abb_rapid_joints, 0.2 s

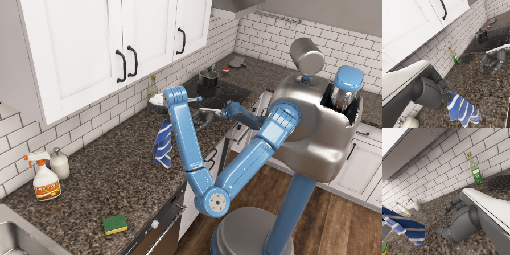R joints 19 20 -52 134 1 -63 103, 541 164 1086, 16 89 -42, 98 -18 0, 18, tips 21 39 177, 30 95 178, 1 61 105, -16 57 94, -31 56 85. L joints 19 62 20 122 93 -90 -1, 560 432 1271, 9 -17 -98, -81 56 -18, 0, tips 21 -57 175, 23 -77 177, 9 -64 89, -15 -61 80, -31 -59 73. Torso joints 462. Camera -61 1424 2037, 36 -74 -56, -86 -50 11
T_ROB_R: MoveAbsJ [19.2,19.7,-52.3,134.5,0.6,-62.7,102.5], vmax, fine, tool0;
T_ROB_R: g_MoveTo 18.0;
T_ROB_R: Set_thumb [21.2,38.6,176.5];
T_ROB_R: Set_index [30.2,94.6,178.4];
T_ROB_R: Set_middle [0.9,61.3,105.3];
T_ROB_R: Set_ring [-15.8,56.8,94.2];
T_ROB_R: Set_little [-30.7,55.5,84.7];
T_ROB_L: MoveAbsJ [19.4,62.3,19.6,121.9,92.8,-90.5,-0.7], vmax, fine, tool0;
T_ROB_L: g_MoveTo 0.0;
T_ROB_L: Set_thumb [21.4,-56.9,175.2];
T_ROB_L: Set_index [23.4,-76.5,177.2];
T_ROB_L: Set_middle [9.4,-63.9,89.0];
T_ROB_L: Set_ring [-14.8,-61.0,79.6];
T_ROB_L: Set_little [-31.3,-59.2,72.7];
Set_torso [462.0];

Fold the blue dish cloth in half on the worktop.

T_ROB_R: g_MoveTo 18.5;
T_ROB_R: Set_thumb [21.7,38.4,177.2];
T_ROB_R: Set_index [28.4,94.2,178.3];
T_ROB_R: Set_middle [0.7,62.2,105.8];
T_ROB_R: Set_ring [-16.0,56.9,94.1];
T_ROB_R: Set_little [-30.0,55.4,84.0];
T_ROB_L: Set_thumb [25.6,-91.1,159.8];
T_ROB_L: Set_index [30.3,-41.5,159.2];
T_ROB_L: Set_middle [9.3,-64.0,89.5];
T_ROB_L: Set_ring [-14.2,-60.7,79.4];
T_ROB_L: Set_little [-30.5,-58.7,73.3];
